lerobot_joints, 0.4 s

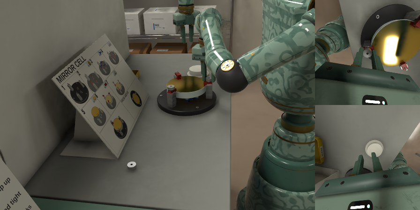R joints 88 74 -82 122 -127 112 86, 383 -336 158, 0 1 -100, -96 -27 0, 24. L joints 66 6 -73 107 120 -142 -154, 346 -30 101, -1 0 -100, 85 -52 -1, 24. Torso joints 369. Base. Camera 553 1042 587, -1 -88 -48, -100 5 -8
{"right_j1.pos": 88.1, "right_j2.pos": 73.6, "right_j3.pos": -82.0, "right_j4.pos": 122.0, "right_j5.pos": -127.4, "right_j6.pos": 111.7, "right_j7.pos": 86.2, "right_grip.pos": 22, "left_j1.pos": 66.5, "left_j2.pos": 5.8, "left_j3.pos": -73.4, "left_j4.pos": 107.0, "left_j5.pos": 120.3, "left_j6.pos": -141.6, "left_j7.pos": -153.6, "left_grip.pos": 22, "t1.pos": 369.3, "forward.pos": 0.0, "left.pos": 0.0, "turn_left.pos": 0.0}

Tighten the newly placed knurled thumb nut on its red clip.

{"right_j1.pos": 88.1, "right_j2.pos": 73.6, "right_j3.pos": -82.0, "right_j4.pos": 122.0, "right_j5.pos": -127.4, "right_j6.pos": 111.7, "right_j7.pos": 86.1, "right_grip.pos": 22, "left_j1.pos": 65.3, "left_j2.pos": 5.4, "left_j3.pos": -72.3, "left_j4.pos": 106.8, "left_j5.pos": 121.0, "left_j6.pos": -144.2, "left_j7.pos": -162.8, "left_grip.pos": 0, "t1.pos": 369.3, "forward.pos": 0.0, "left.pos": -0.1, "turn_left.pos": 0.0}
